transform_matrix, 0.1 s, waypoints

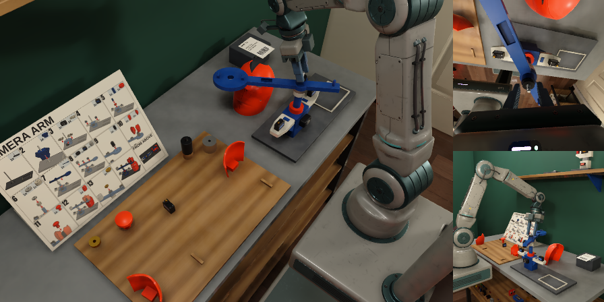R 415 -179 244, -33 -9 -94, 26 -96 0, 35. Base. Camera 50 613 946, 39 -49 -78, -78 -63 0
matrix: 0.906 0.262 -0.331 0.415 0.247 -0.965 -0.089 -0.179 -0.343 -0.001 -0.939 0.244; gripper: 0.035
base: 0.000 0.000 0.000

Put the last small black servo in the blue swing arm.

matrix: 0.905 0.266 -0.331 0.427 0.252 -0.964 -0.085 -0.160 -0.342 -0.007 -0.940 0.263
